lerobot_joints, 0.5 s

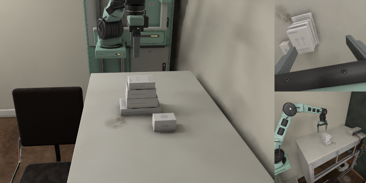R joints -30 32 -32 76 16 77 87, 767 -22 214, 0 0 -100, -100 -2 0, 110. Torso joints 830. Camera 1606 -88 467, -89 8 -45, 9 100 1
{"j1.pos": -30.2, "j2.pos": 31.9, "j3.pos": -31.9, "j4.pos": 75.9, "j5.pos": 16.5, "j6.pos": 77.0, "j7.pos": 87.4, "grip.pos": 100, "t1.pos": 830.4}

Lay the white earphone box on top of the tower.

{"done": true}
